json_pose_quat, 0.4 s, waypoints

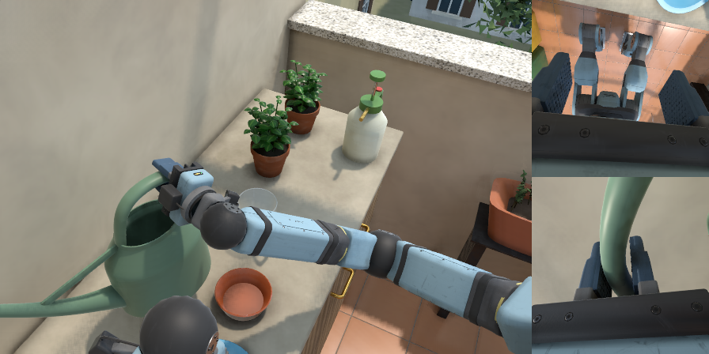R 775 -287 386, 94 -35 0, 13 35 -93, 22. L 511 33 365, 0 0 -100, 0 -100 0, 94. Camera 345 221 986, 30 -67 -68, -90 -44 5
{"right": {"position": [0.775, -0.287, 0.386], "rotation": [0.504, -0.287, 0.648, -0.494], "gripper": 0.022}, "left": {"position": [0.511, 0.033, 0.365], "rotation": [0.000, -1.000, 0.000, 0.001], "gripper": 0.094}}

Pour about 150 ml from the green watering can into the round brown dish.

{"right": {"position": [0.717, -0.349, 0.436], "rotation": [0.518, -0.289, 0.645, -0.481], "gripper": 0.000}, "left": {"position": [0.510, 0.033, 0.366], "rotation": [0.000, -1.000, 0.000, 0.000]}}
